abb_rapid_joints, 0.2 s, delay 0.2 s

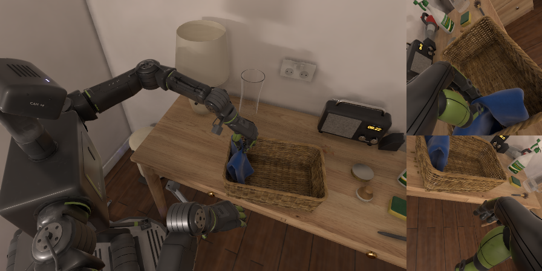R joints 102 77 -91 136 -109 71 -130, 396 -251 180, 0 -1 -100, 98 21 0, 89, tips 15 -5 124, 21 99 125, 4 99 125, -13 99 121, -28 98 105. L joints 97 17 -92 77 78 -58 32, 589 -28 177, 0 -1 -100, -83 55 -1, 0, tips 15 -34 123, 21 -47 125, 5 -47 126, -13 -47 121, -28 -49 109. Torso joints 330. Camera 263 -506 863, 23 64 -73, 93 -36 -3
T_ROB_R: MoveAbsJ [102.0,77.2,-91.4,135.7,-108.8,70.5,-129.8], vmax, fine, tool0;
T_ROB_R: g_MoveTo 89.4;
T_ROB_R: Set_thumb [14.6,-5.3,124.2];
T_ROB_R: Set_index [21.3,99.0,125.3];
T_ROB_R: Set_middle [3.6,99.2,125.1];
T_ROB_R: Set_ring [-12.7,99.4,121.4];
T_ROB_R: Set_little [-27.7,98.3,105.5];
T_ROB_L: MoveAbsJ [96.6,16.7,-91.9,77.4,77.6,-58.4,32.3], vmax, fine, tool0;
T_ROB_L: g_MoveTo 0.0;
T_ROB_L: Set_thumb [14.9,-34.0,123.0];
T_ROB_L: Set_index [21.4,-47.5,124.7];
T_ROB_L: Set_middle [4.9,-46.9,125.6];
T_ROB_L: Set_ring [-12.6,-46.6,121.4];
T_ROB_L: Set_little [-28.0,-49.0,108.8];
Set_torso [330.3];

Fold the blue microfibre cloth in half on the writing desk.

T_ROB_R: MoveAbsJ [102.0,77.2,-91.4,135.7,-108.8,70.6,-129.7], vmax, fine, tool0;
T_ROB_R: g_MoveTo 88.9;
T_ROB_R: Set_thumb [14.7,-5.2,124.2];
T_ROB_R: Set_index [21.3,98.5,125.7];
T_ROB_R: Set_middle [3.7,98.5,125.0];
T_ROB_R: Set_ring [-12.7,99.6,121.3];
T_ROB_R: Set_little [-27.8,99.1,105.7];
T_ROB_L: MoveAbsJ [91.8,8.9,-93.0,63.5,77.4,-53.7,26.1], vmax, fine, tool0;
T_ROB_L: Set_thumb [20.7,-69.8,104.4];
T_ROB_L: Set_index [17.9,-26.5,113.0];
T_ROB_L: Set_middle [5.0,-35.6,118.6];
T_ROB_L: Set_ring [-12.6,-47.5,121.6];
T_ROB_L: Set_little [-27.7,-49.4,108.7];
